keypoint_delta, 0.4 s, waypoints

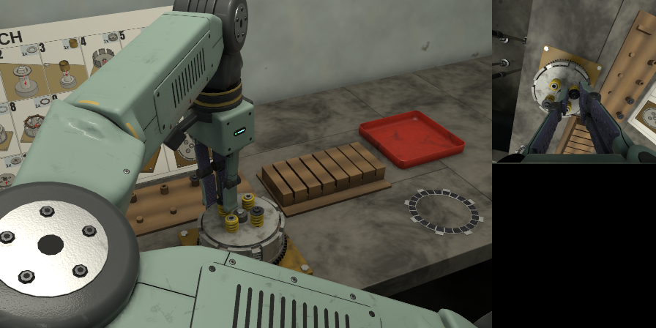R -43 428 546, 0 100 1, -66 0 75, 17. Base. Camera 538, -1 57 82, 100 3 0

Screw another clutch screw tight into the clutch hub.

R499500500488500512512500487 B500500500
